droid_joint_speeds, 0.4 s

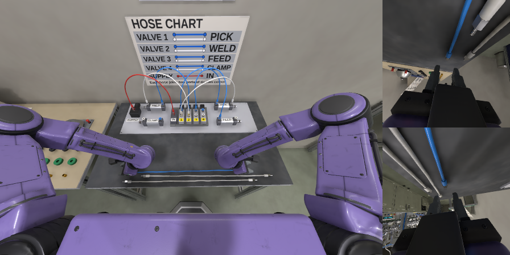R joints 106 28 36 126 -68 -109 39, 333 -284 53, 3 -71 -71, 100 4 0, 32. L joints 108 41 32 129 -74 -111 37, 319 338 54, -3 70 -71, -100 -4 1, 32. Torso joints 829. Base. Head 0 54. Camera 123 0 685, 58 0 -81, 0 -100 0

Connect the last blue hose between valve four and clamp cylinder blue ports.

[-0.09, -0.04, 0.00, -0.11, -0.04, 0.04, -0.02, 0.71, -0.11, -0.07, 0.00, -0.08, -0.06, 0.05, 0.05, 0.66, 0.000, 0.000, 0.000, 0.000, 0.00, 0.00]
